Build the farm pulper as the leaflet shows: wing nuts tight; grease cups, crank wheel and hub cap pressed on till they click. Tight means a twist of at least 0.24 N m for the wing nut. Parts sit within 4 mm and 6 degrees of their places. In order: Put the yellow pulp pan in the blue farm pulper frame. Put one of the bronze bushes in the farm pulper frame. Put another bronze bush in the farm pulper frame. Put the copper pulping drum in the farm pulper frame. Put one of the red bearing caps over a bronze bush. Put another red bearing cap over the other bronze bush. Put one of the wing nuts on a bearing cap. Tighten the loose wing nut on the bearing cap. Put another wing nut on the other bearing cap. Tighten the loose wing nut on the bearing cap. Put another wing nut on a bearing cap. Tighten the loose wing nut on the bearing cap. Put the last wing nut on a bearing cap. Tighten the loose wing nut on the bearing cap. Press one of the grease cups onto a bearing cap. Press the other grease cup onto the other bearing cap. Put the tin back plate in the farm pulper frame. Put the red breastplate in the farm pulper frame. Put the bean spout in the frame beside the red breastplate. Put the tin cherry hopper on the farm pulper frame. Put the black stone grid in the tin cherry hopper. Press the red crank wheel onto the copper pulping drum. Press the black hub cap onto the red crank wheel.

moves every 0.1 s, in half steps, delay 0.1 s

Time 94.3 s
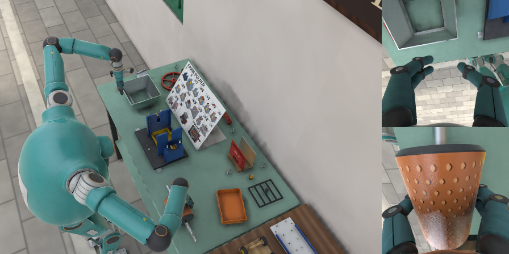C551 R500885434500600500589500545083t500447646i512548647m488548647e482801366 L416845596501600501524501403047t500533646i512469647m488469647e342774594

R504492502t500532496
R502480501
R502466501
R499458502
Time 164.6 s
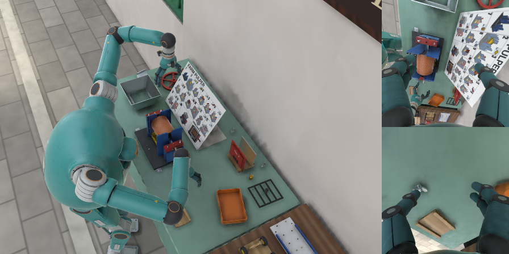C551 R509884470514599499599486492100t500441645i512558647m488558646e492816397 L483809579500600500580500560116t500567645i512434646m488434646e417768610

R499506502
hold
R500502500
R501502503
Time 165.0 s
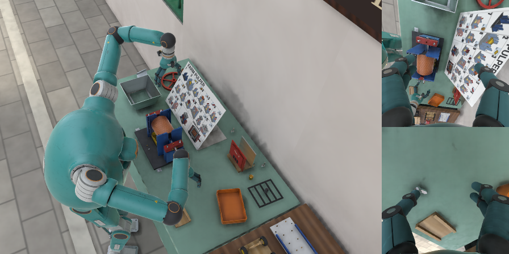C551 R509885470514599499599486492100t500441645i512558647m488558646e492817397 L483809579500600500580500560116t500567645i512434646m488434646e417768610

R501502507
R502504510
R501504512
R502504510
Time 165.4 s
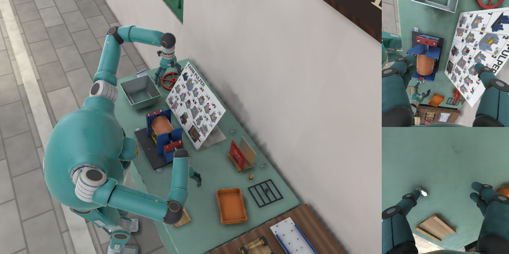C551 R510886472514599499599486492100t500441645i512558647m488558646e492818399 L483809579500600500580500560116t500567645i512434646m488434646e417768610

R500502509
R500502509
R502502510
R502502510
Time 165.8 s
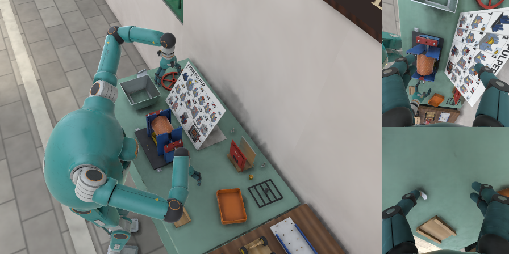C551 R510886474514599499599486492101t500440645i512558647m488558646e492818401 L483809579500600500580500560116t500567645i512434646m488434646e417768610

R500504511
R500504509t500502500
R500504509
R500502509
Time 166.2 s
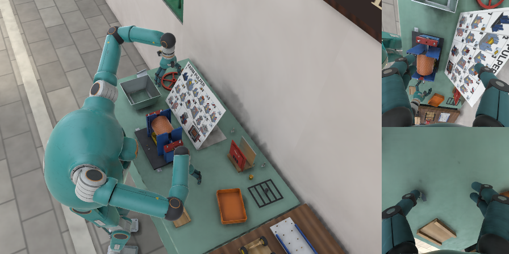C551 R510887476514599499599486491100t500441645i512558647m488558646e492819403 L483809579500600500580500560116t500567645i512434646m488434646e418768610

R500502509t500499500e502494510
R501502507
R499498508
R500488511
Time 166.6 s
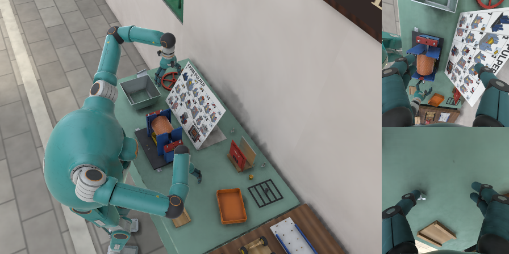C551 R510887478515599499599485492100t500441645i512558647m488558646e493818405 L483809579500600500580500560116t500567645i512434646m488434646e417768610

R501472512
R501460507
R500454504
R502468501
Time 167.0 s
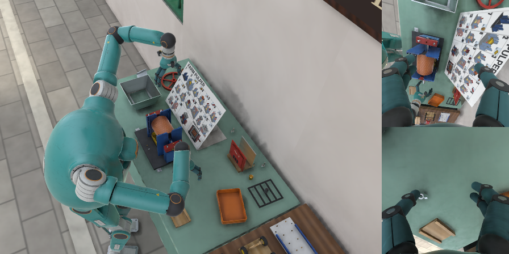C551 R510882480514599499599486492100t500441645i512558647m488558646e493816406 L483809579500600500580500560116t500567645i512434646m488434646e417768610

hold
hold
hold
R494498499497484501500t500509500i500491500m500491500
